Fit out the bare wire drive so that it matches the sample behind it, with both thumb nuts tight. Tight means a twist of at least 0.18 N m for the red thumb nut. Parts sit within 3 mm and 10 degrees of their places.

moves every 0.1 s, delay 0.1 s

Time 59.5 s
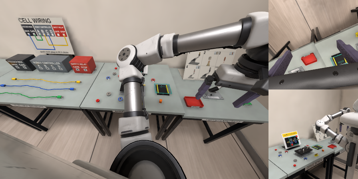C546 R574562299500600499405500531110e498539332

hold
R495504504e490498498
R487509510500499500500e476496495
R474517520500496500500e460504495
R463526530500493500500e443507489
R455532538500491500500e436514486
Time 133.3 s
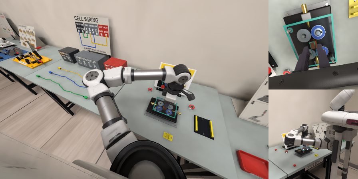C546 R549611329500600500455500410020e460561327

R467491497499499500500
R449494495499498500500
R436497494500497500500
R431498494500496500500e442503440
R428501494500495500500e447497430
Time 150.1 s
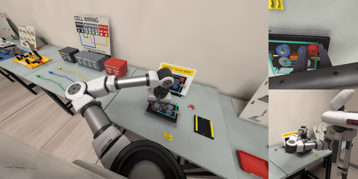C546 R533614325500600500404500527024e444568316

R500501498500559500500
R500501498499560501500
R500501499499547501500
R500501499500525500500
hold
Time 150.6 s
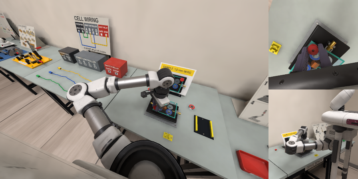C546 R533614325499600500470500595024e444571317

hold
hold
R500501499500500500514
R500501499500500500506
hold
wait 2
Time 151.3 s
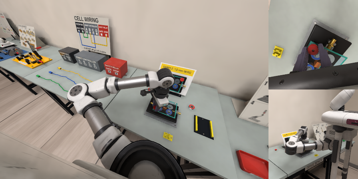C546 R533614325500600500477500597030e444572317

hold
R500500500500487500500
R500500500500465500500
R500500500500448500500
R500500500500441500500
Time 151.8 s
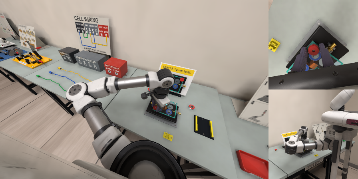C546 R533614325500600500448500585030e444570316

R500499500500440500500
R499499500500441500500
R500499500500441500500
R500500500500441499500
R500500500500440499500
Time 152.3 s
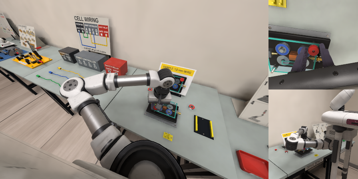C546 R533614325499600500400499498030e443562315

R500500500500440499500
R500499500500441500500
R500500500500441500500
R500500501500441500500
R500500500500441499500
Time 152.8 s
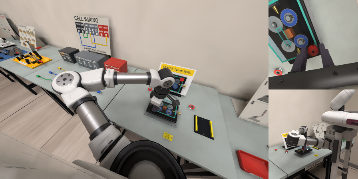C546 R532614325500600500452500412030e443553313

R500499500500441499500
R500500500500440500500
R500500500500440500500e501491497
R500500500500441500500e500498499
R500500500500441499500e499501499
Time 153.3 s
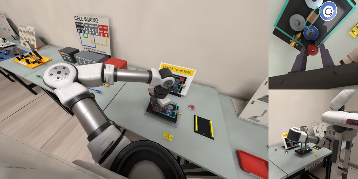C546 R532614325500600500552500415030e444544310

R500500500500441500500e499502501
R500500499500441500500e500497499
R500500500500441500500e499504501
R499500500500440500500e500499499
R500500500500440500500e501499500
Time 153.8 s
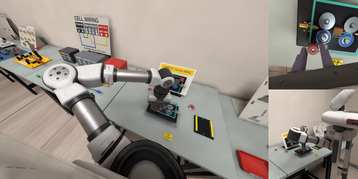C546 R532614325500600501600500502030e444545310

R499500500500441500500e500499499
R500501500500441500500e501496499
R500500500500453500500
R500500500500475500500
R500500500
